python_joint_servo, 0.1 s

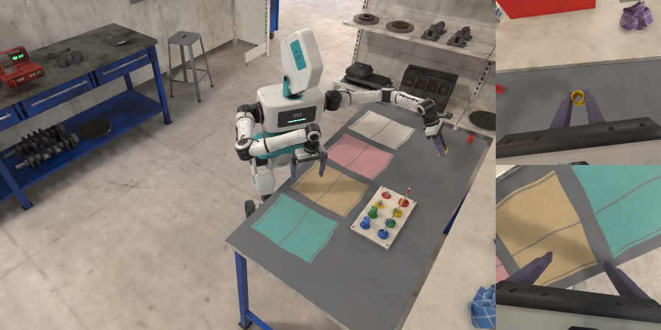R joints 94 19 -72 93 -85 109 -104, 437 -52 921, 0 0 -100, 0 -100 0, 128. L joints 79 86 -60 90 65 -83 41, 491 643 944, 45 37 -81, 64 -77 0, 29. Torso joints 229. Base. Camera 1481 -597 2052, -72 18 -67, 26 97 -2
right.servo_j([1.646, 0.324, -1.263, 1.620, -1.478, 1.898, -1.819])
right.gripper.move(0.128)
left.servo_j([1.378, 1.494, -1.042, 1.578, 1.134, -1.447, 0.721])
left.gripper.move(0.029)
torso.move(0.229)
base.move(0.000, 0.000, 0.000)

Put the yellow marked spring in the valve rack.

right.servo_j([1.646, 0.324, -1.263, 1.622, -1.478, 1.898, -1.818])
left.servo_j([1.370, 1.481, -1.024, 1.692, 1.161, -1.481, 0.766])
left.gripper.move(0.021)
